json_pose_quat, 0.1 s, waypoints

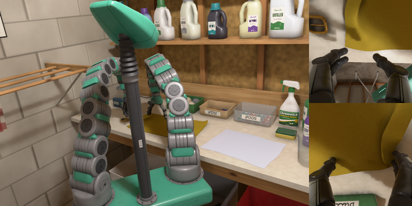R 656 -287 21, 1 0 -100, 83 56 1, 126, tips 0 -68 146, 12 80 142, -12 81 142. L 585 -92 92, -3 -2 -100, -82 -56 4, 59, tips 0 39 146, 12 -38 147, -12 -37 146. Camera -921 161 701, 91 -25 -34, -30 -95 -10
{"right": {"position": [0.656, -0.287, 0.021], "rotation": [0.003, 0.467, 0.884, 0.004], "gripper": 0.126, "thumb": [0.000, -0.068, 0.146], "index": [0.012, 0.080, 0.142], "middle": [-0.012, 0.081, 0.142]}, "left": {"position": [0.585, -0.092, 0.092], "rotation": [0.016, 0.884, -0.467, -0.010], "gripper": 0.059, "thumb": [0.000, 0.039, 0.146], "index": [0.012, -0.038, 0.147], "middle": [-0.012, -0.037, 0.146]}}

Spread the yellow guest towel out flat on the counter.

{"right": {"position": [0.659, -0.285, 0.020], "rotation": [-0.001, 0.467, 0.884, -0.002], "thumb": [0.000, -0.074, 0.145], "index": [0.012, 0.075, 0.146], "middle": [-0.012, 0.087, 0.140]}, "left": {"position": [0.586, -0.093, 0.092], "gripper": 0.060, "index": [0.012, -0.039, 0.147], "middle": [-0.012, -0.038, 0.146]}}
